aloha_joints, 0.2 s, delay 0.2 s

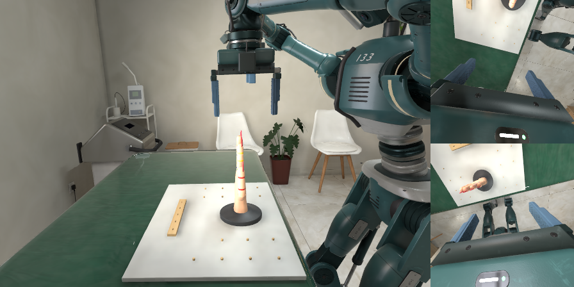R joints 127 34 -98 100 -57 98 -113, 399 -121 442, 0 0 -100, 0 -100 0, 110. L joints 123 49 -105 101 113 -95 -38, 440 232 384, 0 -1 -100, -100 -3 0, 110. Torso joints 430. Base. Camera 478 810 452, 5 -97 -24, -100 -4 -4
[2.147, 0.860, -1.841, 1.765, 1.971, -1.662, -0.666, 1.00, 2.220, 0.593, -1.708, 1.751, -1.003, 1.703, -1.978, 1.00, 0.430, 0.000, 0.000, 0.000]

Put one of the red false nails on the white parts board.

[2.126, 0.685, -1.831, 1.753, 2.004, -1.593, -0.524, 0.52, 2.201, 0.631, -1.763, 1.749, -1.043, 1.671, -1.845, 0.52, 0.430, 0.000, 0.000, 0.000]
